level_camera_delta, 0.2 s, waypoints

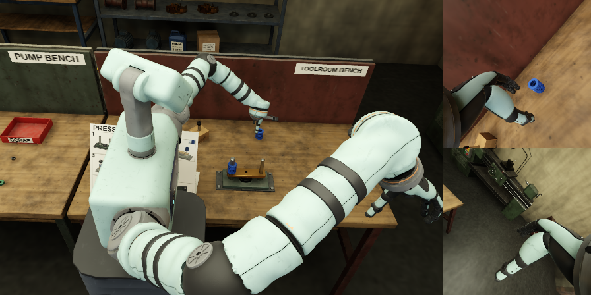R 333 467 362, 0 100 0, 100 0 0, 81, tips 13 -10 103, 18 89 104, 3 90 105. L 205 964 1225, -1 100 0, -5 0 -100, 56, tips 13 -5 105, 18 -73 106, 3 -74 105. Base. Camera 1083, 3 67 74, 100 -4 0

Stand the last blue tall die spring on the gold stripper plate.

R500500500 L513512526500510499501t500500500i500501500m500500500 B500500500
